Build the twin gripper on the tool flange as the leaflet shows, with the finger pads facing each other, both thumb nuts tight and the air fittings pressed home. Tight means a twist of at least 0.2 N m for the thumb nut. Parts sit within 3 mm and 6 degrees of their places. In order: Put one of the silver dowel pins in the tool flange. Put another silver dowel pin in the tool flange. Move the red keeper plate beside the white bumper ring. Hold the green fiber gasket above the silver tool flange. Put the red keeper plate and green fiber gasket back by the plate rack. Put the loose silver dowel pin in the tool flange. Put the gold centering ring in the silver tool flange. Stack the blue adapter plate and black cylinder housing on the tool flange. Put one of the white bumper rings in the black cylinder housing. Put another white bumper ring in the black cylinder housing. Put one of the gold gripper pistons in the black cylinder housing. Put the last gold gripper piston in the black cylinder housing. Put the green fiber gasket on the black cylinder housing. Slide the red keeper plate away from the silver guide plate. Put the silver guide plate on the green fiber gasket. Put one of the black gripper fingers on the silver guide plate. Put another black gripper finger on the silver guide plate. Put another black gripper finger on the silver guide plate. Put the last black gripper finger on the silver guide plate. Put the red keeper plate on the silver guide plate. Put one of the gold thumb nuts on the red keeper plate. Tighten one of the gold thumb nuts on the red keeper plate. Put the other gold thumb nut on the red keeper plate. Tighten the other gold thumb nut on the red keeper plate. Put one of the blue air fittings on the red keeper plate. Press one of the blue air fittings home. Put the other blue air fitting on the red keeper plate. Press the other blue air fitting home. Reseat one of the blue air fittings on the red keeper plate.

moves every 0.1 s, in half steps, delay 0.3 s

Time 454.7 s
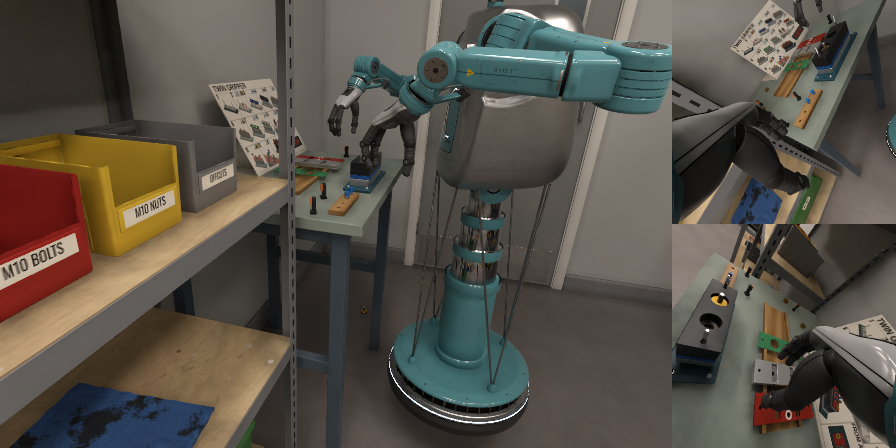C522 R510555599501600500429501430062t515509625i525585626m506586626e575527665 L531549463500600500571500430070t515496624i521411625m504411625e613502418

R437522453500472500500
R438526454499474503500
R443534456499474503500
R447542459501474502500
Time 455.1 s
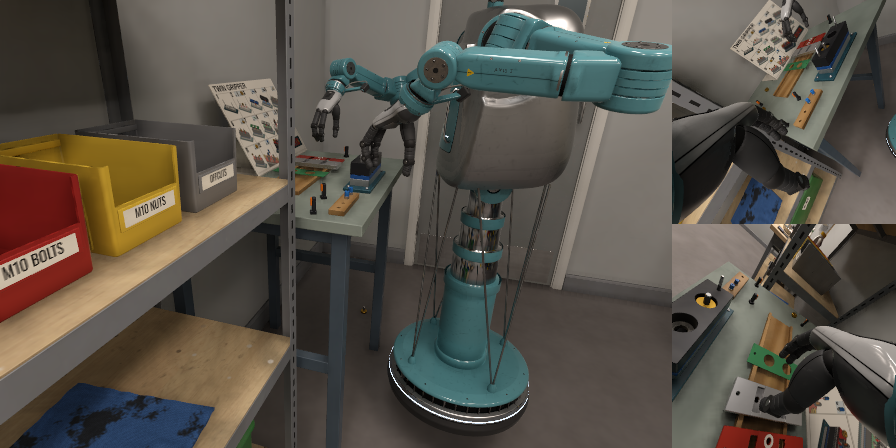C522 R496558589501600500445501416067t515506624i524588625m507588625e561528652 L531549463500600500571500430070t515496624i521411625m504411625e613502418

R454554464501480502500
R464562471500488500500
R479556484
R490542494
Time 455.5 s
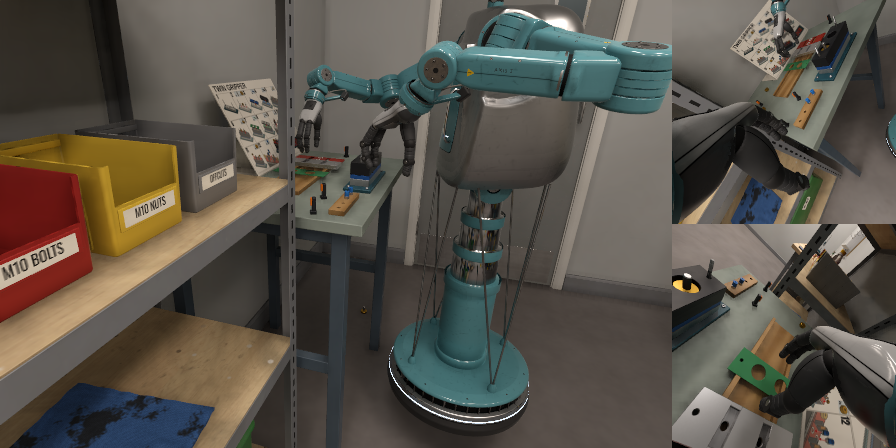C522 R483565579501600500464500407067t515506624i524588625m507588625e550527637 L531549463500600500571500430070t515496624i521411625m504411625e613502418

R497524499
hold
hold
hold
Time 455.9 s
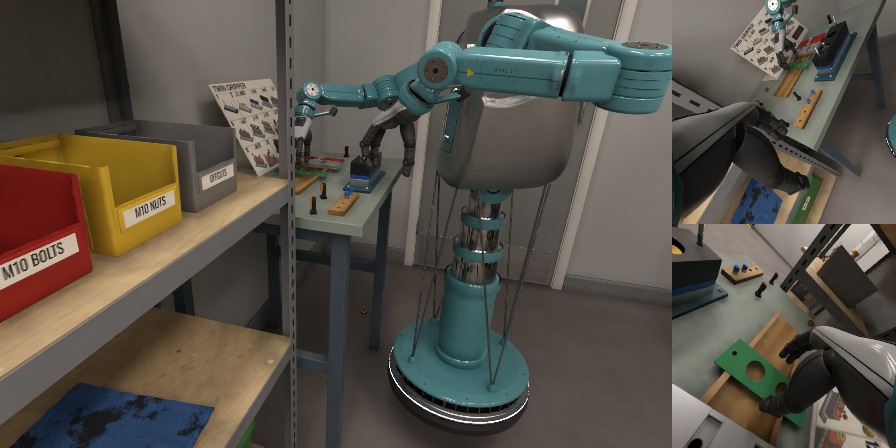C522 R478577575502600500469500405067t515506624i524588625m507588625e546527627 L531549463500600500571500430070t515496624i521411625m504411625e613502418

R499508503501500502500
R500514504
R500518504
R499518503
R500514500
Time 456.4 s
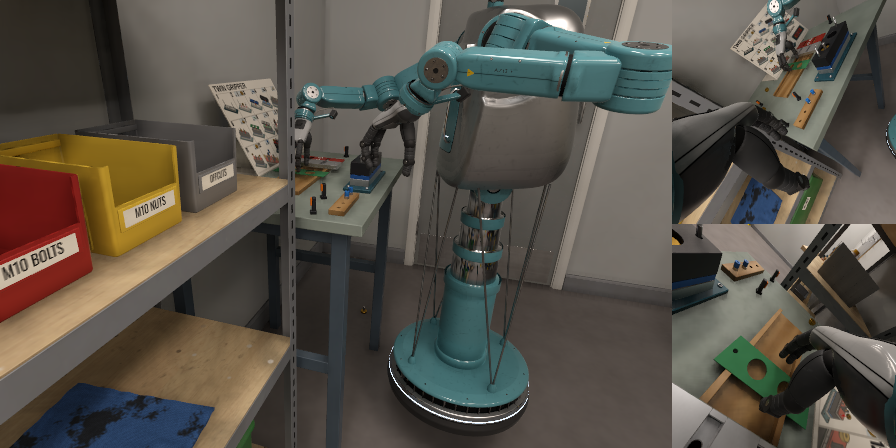C522 R477578575501600500469500405067t515506624i524588625m507588625e547528627 L531549463500600500571500430070t515496624i521411625m504411625e613502418

R500508500
R500504500
hold
Rt500505500i500497500m500497500
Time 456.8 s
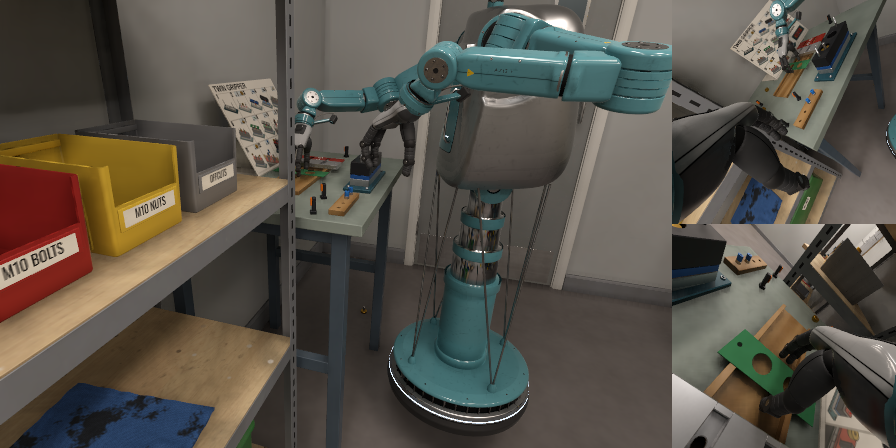C522 R477582575500600500469500405067t515506624i524588625m507588625e547529626 L531549463500600500571500430070t515496624i521411625m504411625e613502418

Rt500507500i500495500m500495500
hold
Rt500504500i500495500m500495500
Rt500502500i500499500m500499500
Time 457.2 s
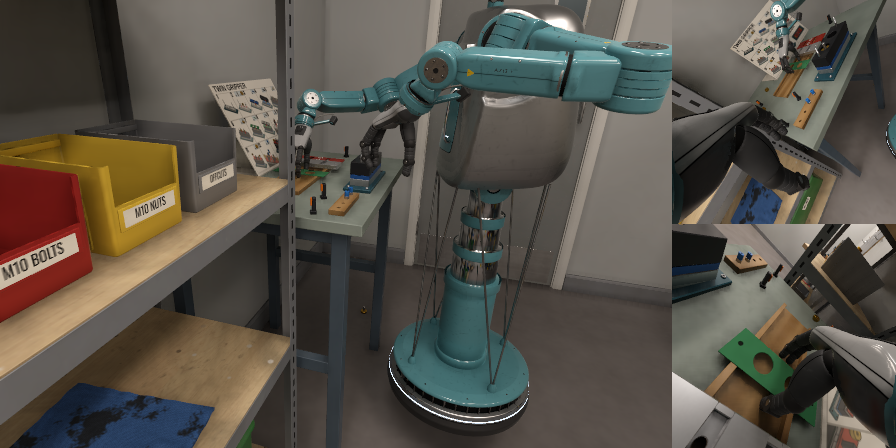C522 R477583575500600500469500405062t515509624i524586625m507586625e547529626 L531549463500600500571500430070t515496624i521411625m504411625e613502418

Rt500512499i499494500m500494499
Rt501520497i499491499m499491498
Rt501520497i499490499m499490498
Ri500491499m500491499
Rt500500501i500498500m500499500
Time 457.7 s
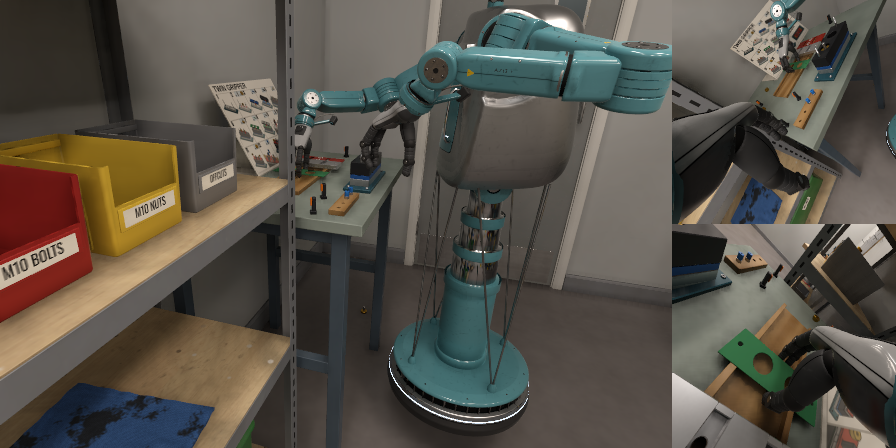C522 R477583575500600500469500405052t515515624i524582625m507582625e547529626 L531549463500600500571500430070t515496624i521411625m504411625e613502418

Rt499497501i500498500m500499501
Rm500499501
Rt499490501i501505500m500505501
Rt500489502i501506501
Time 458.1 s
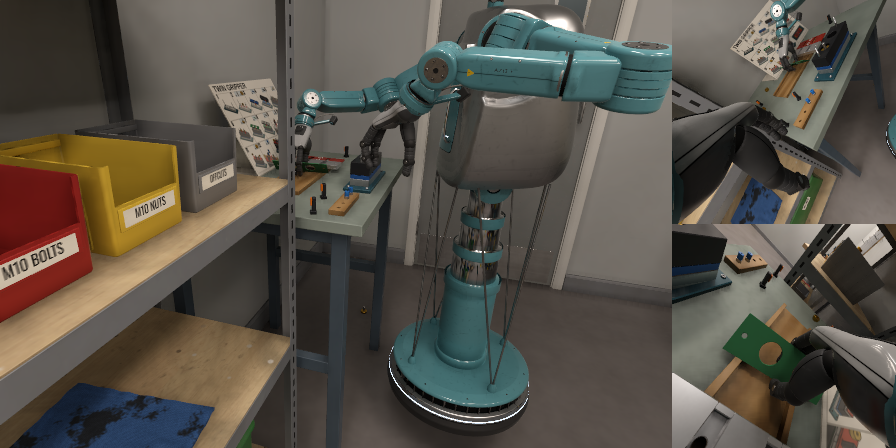C522 R477582575500600500469500405026t516531622i523572625m506572624e547529626 L531549463500600500571500430070t515496624i521411625m504411625e613502418

R500496500t500490501m500506500
R500492500t500494500i500503500m500503500
R500486500t500497500
R500482500t500498500
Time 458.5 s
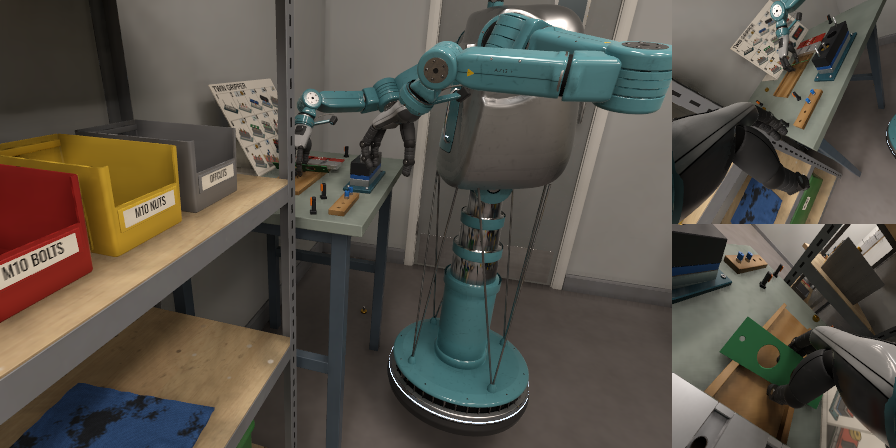C522 R477582575500600500469500405039t515522624i524576625m506576625e547529626 L531549463500600500571500430070t515496624i521411625m504411625e613502418

R500480500i500501500
R501482502t500498500i500502500m500501500
R500488500t500498500
hold
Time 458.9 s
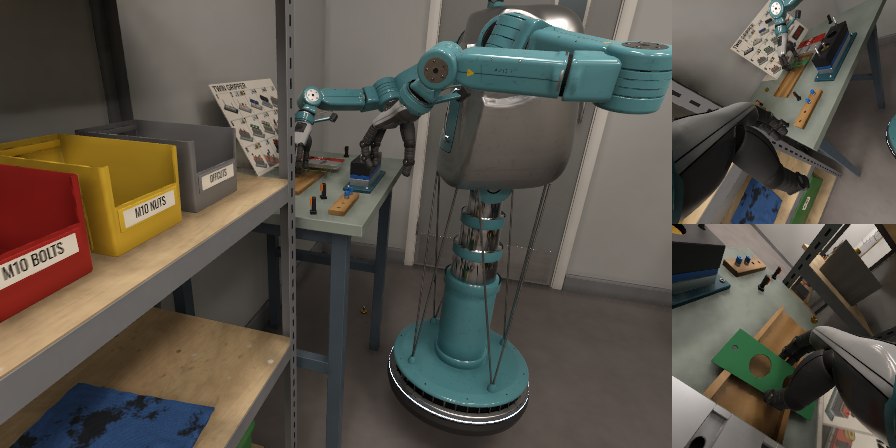C522 R478580575500600500469500405048t515516624i524579625m506579625e547529627 L531549463500600500571500430070t515496624i521411625m504411625e613502418

hold
hold
R500500500500508500500
R500498500500516500500
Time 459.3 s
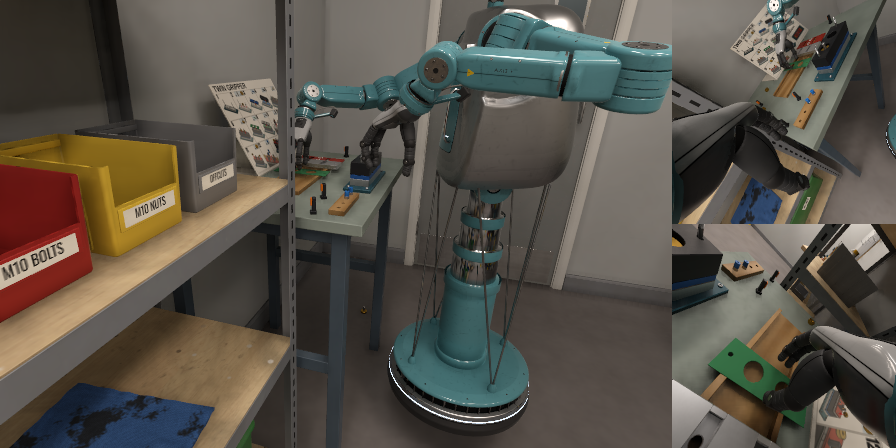C522 R477577575500600500469500405051t515514624i524580625m506580625e547528628 L531549463500600500571500430070t515496624i521411625m504411625e613502418

R501496502500524500500
R500496500498532501500
R500496500498536501500
R500496500500536500500
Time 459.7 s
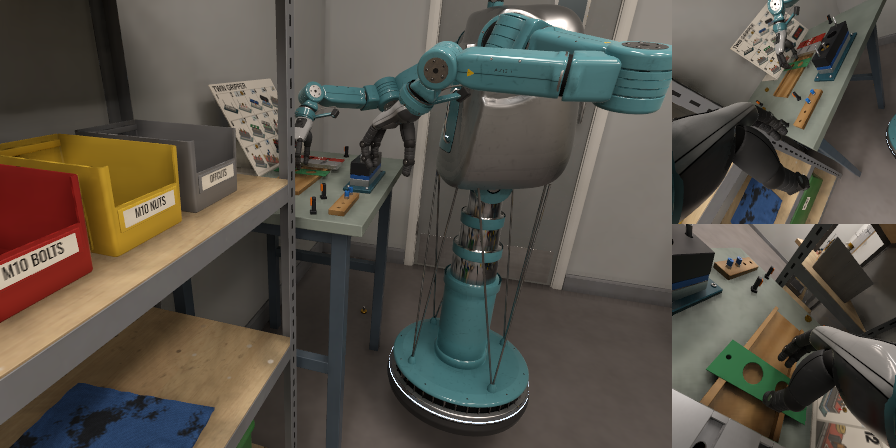C522 R477577575500600500461501408051t515514624i524580625m506580625e548529629 L531549463500600500571500430070t515496624i521411625m504411625e613502418

R500496500500536500500e510508517
R502496499500536500500
R501496502500536500500
R500496500500536500500
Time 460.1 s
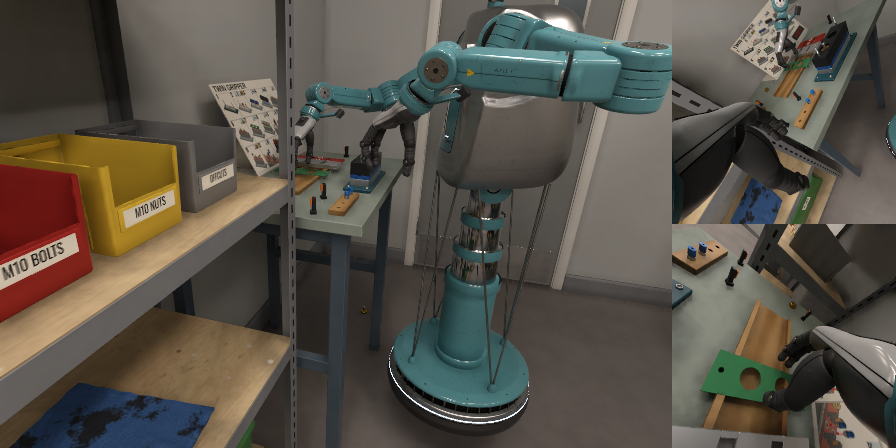C522 R477576576500600500438500421051t515514624i524580625m506580625e551532633 L531549463500600500571500430070t515496624i521411625m504411625e613502418

R500498500500536500500
R500498500500536500500
R501496502500536500500
R501496502500536500500
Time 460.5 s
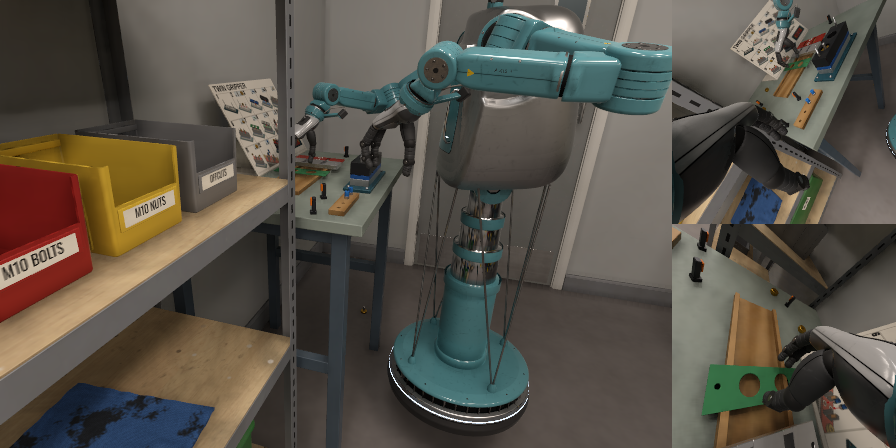C522 R478575576500600500419500441051t515514624i524580625m506580625e553534634 L531549463500600500571500430070t515496624i521411625m504411625e613502418

R501498502500536500500
R501498502501536502500
R501502502501536502500
R501504502500536500500
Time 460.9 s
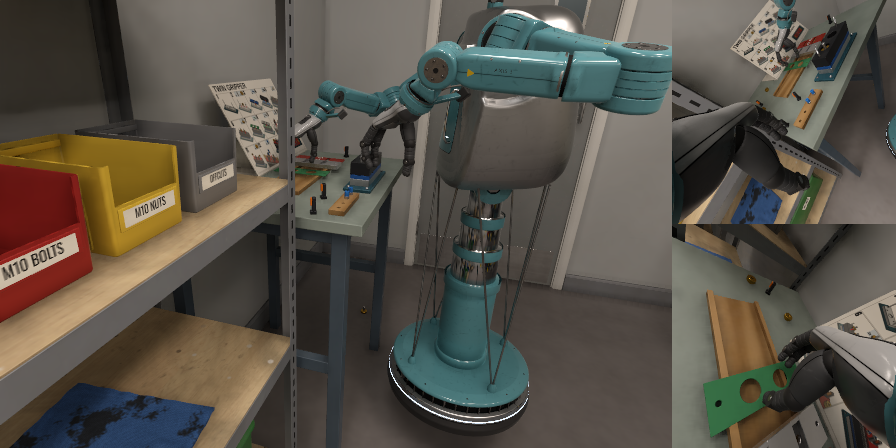C522 R478574576500600499405500469051t515514624i524580625m506580625e555537632 L531549463500600500571500430070t515496624i521411625m504411625e613502418

R502504504500536500500
R501504502500536500500
R500504500502536499500
R502504499502534499500
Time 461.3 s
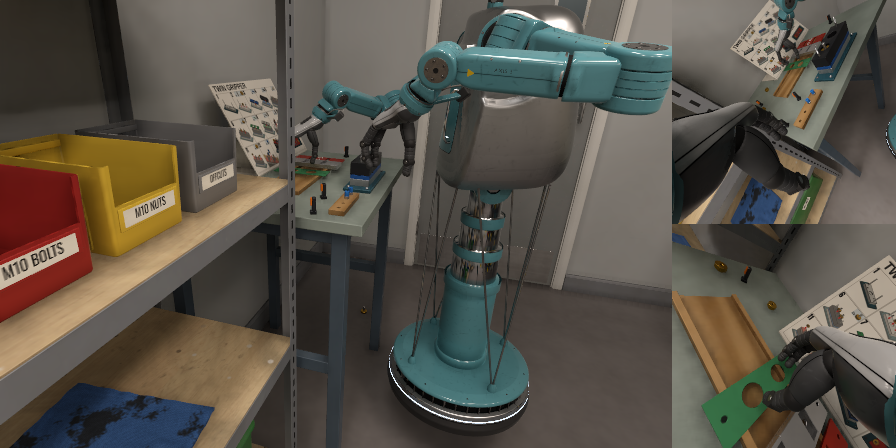C522 R478575577499600499400499492051t515514624i524580625m506580625e555539629 L531549463500600500571500430070t515496624i521411625m504411625e613502418

R500502500500528500500
R500502500500520500500
R500500500500510500500
R500500500
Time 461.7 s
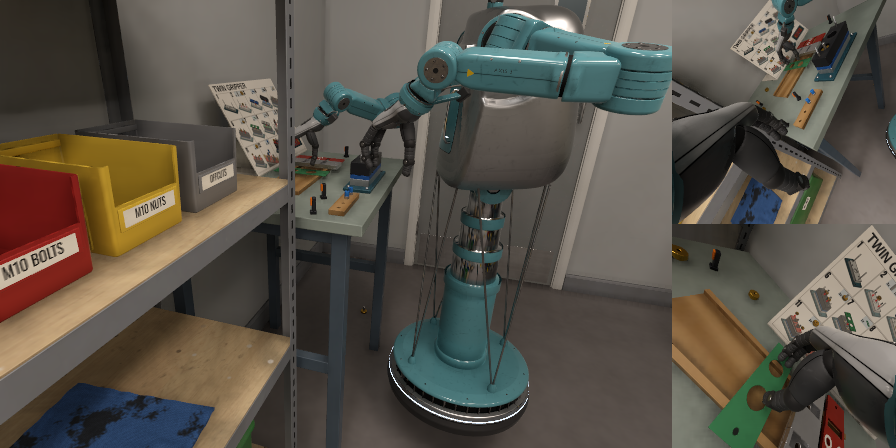C522 R478575577500600500402500518051t515514624i524580625m506580625e555541623 L531549463500600500571500430070t515496624i521411625m504411625e613502418

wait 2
Rt500499501i500501501
Rt500493501i498507502m499490497
Rt500485501i495516501m499472479
Rt500478499i494520499m500465460
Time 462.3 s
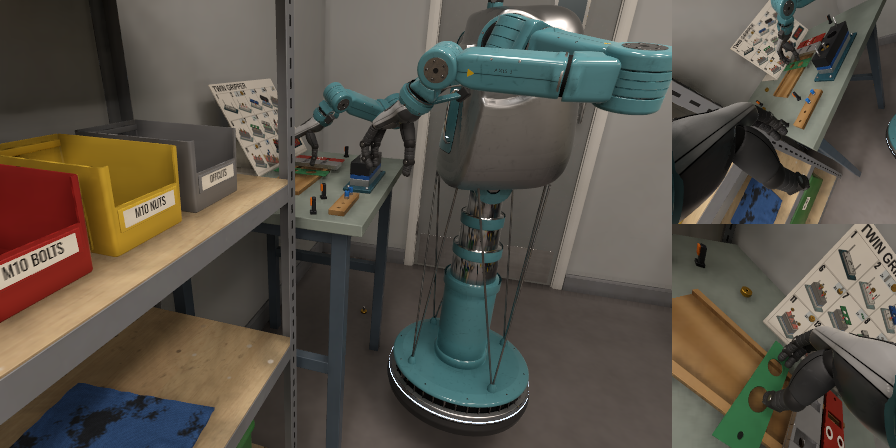C522 R478576577500600500403500525051t515514624i524580625m506580625e555541620 L531549463500600500571500430070t515496624i521411625m504411625e613502418

Rt500480498i494517497m501475456
Rm501490473
Ri497504498
Rm500500495
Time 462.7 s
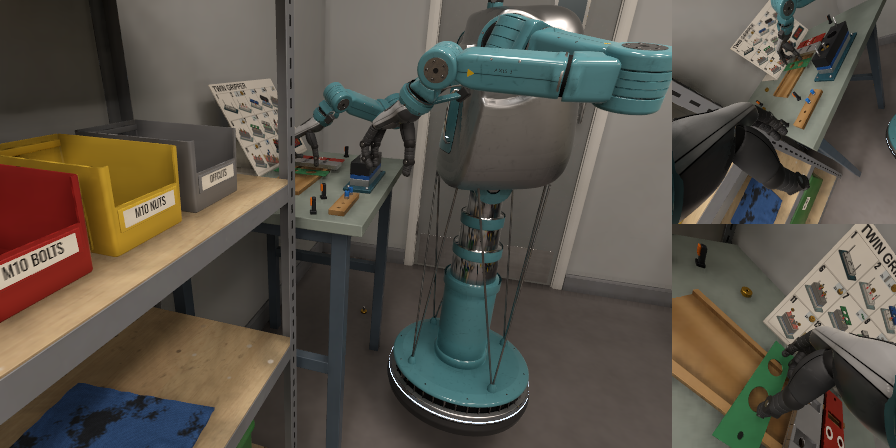C522 R478576577500600500403500525062t515496625i519599626m505548596e555541621 L531549463500600500571500430070t515496624i521411625m504411625e613502418

hold
Ri500501500
hold
hold
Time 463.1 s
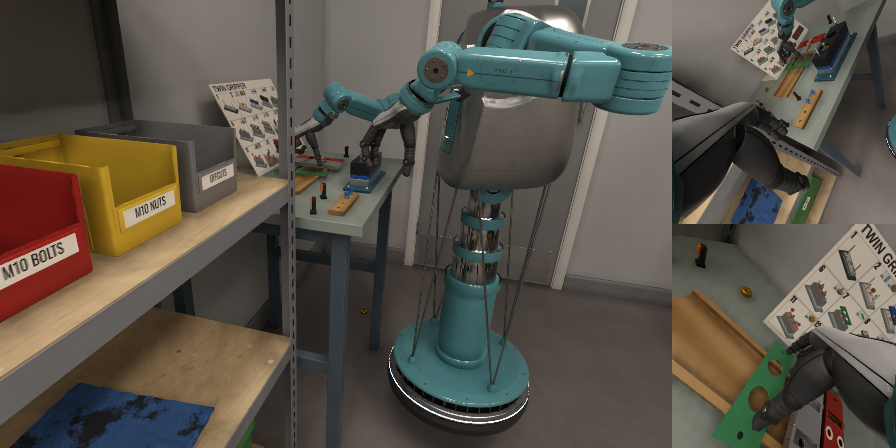C522 R478575577500600500403500525071t515488623i515605623m506543575e555541621 L531549463500600500571500430070t515496624i521411625m504411625e613502418

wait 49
R500502500t500508502i500491502
R499502498502502499500t500514502i500485502
R499504498t500515501i500484501
Rt500511500i500488500
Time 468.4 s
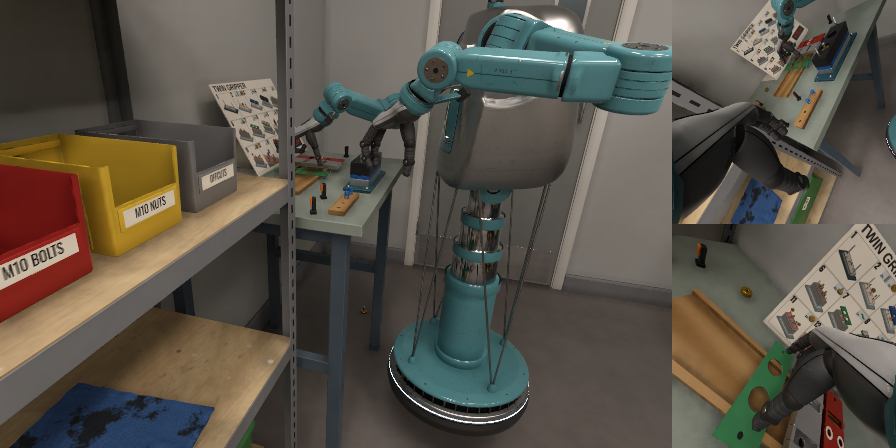C522 R478576577500600500403500525071t515488623i515606624m506543575e555541621 L531549463500600500571500430070t515496624i521411625m504411625e613502418

R502504499499500498500t500508499i500489500
R502506499t500510500i500488500e497496504
R500508500t500512500i500488500
R498510501t500512500i500495500
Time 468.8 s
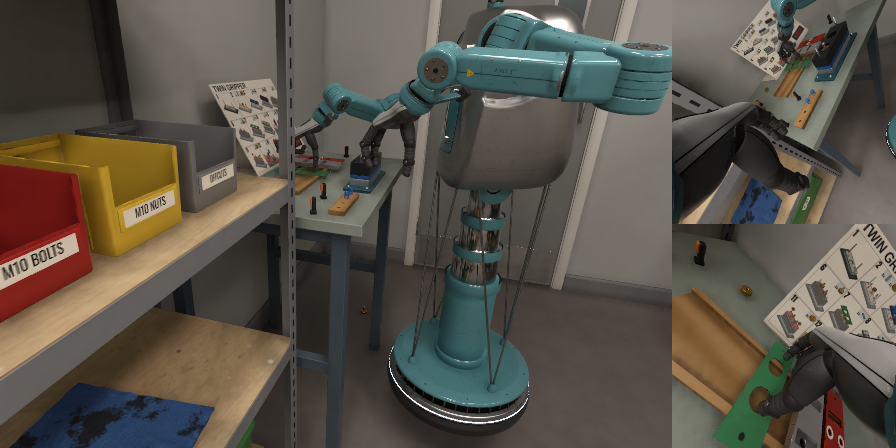C522 R478576577500600500403500526048t515503625i515589625m506543575e555541620 L531549463500600500571500430070t515496624i521411625m504411625e613502418

R500514500t500509500i500495500
R502514499t500499500m500500499
R500514500t500498500i500498500m500500499
R500516500t500499500i500499500m500501500
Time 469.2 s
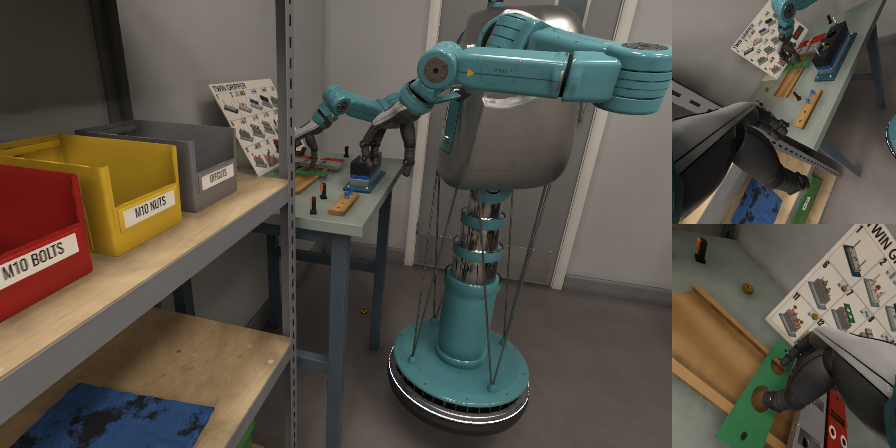C522 R478578577501600500403501526029t515515625i515576625m506543575e555541620 L531549463500600500571500430070t515496624i521411625m504411625e613502418

R500514500t500504500i500497500m500500499
R500510500t500502500i500499500m500500501
Rt500503500i500498500m500499500
Ri500501500m500500501
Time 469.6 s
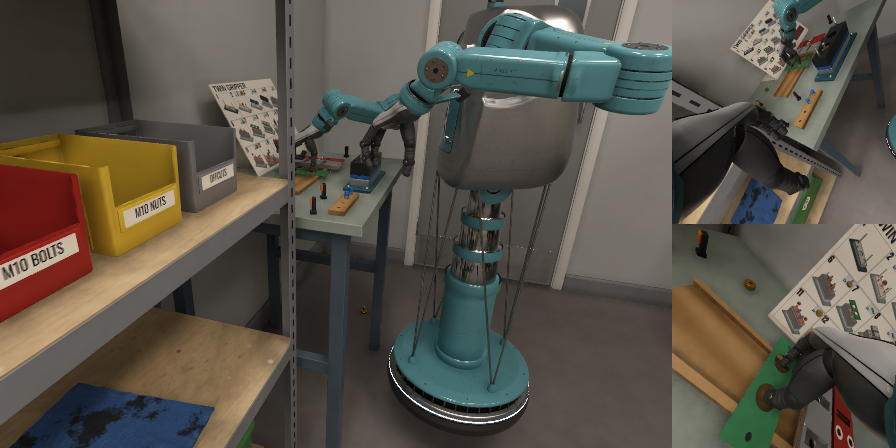C522 R478581577501600500403501526027t515516625i515574625m506543574e555542620 L531549463500600500571500430070t515496624i521411625m504411625e613502418

Rt500503500i500497500
Rt500505500i500495500
Rt500506500
Rt500506500i500495500
Rt500502499i500498499
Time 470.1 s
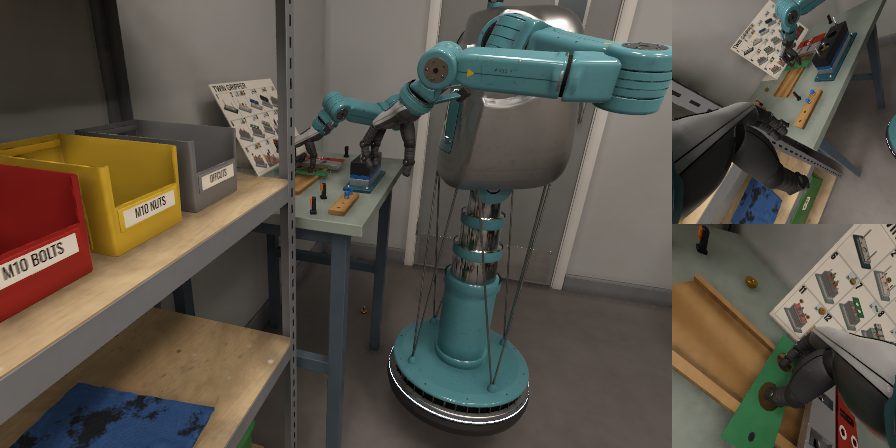C522 R478582577501600500403501526023t515520625i516572626m506543574e556542620 L531549463500600500571500430070t515496624i521411625m504411625e613502418

Rt500503499i500496499m500500498
Ri500498500m500501500
Rt500503500i500497500m500500499
Rm500500498
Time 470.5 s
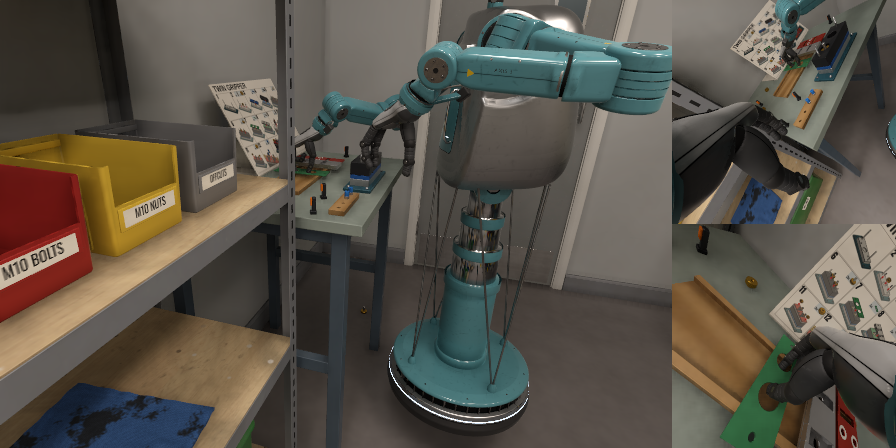C522 R478582577501600500403501526014t515526624i516567625m506543574e556542620 L531549463500600500571500430070t515496624i521411625m504411625e613502418

hold
Rm500500498
hold
R500498500m500500499
R500496500
R500492500
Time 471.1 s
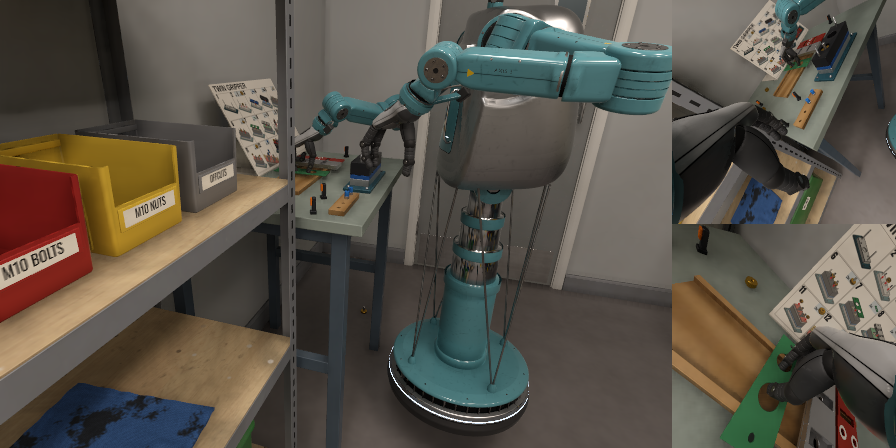C522 R478582577501600500403501526013t515526624i516566626m506544571e556542620 L531549463500600500571500430070t515496624i521411625m504411625e613502418

R500488500
R500484500
R501482502
R501480502
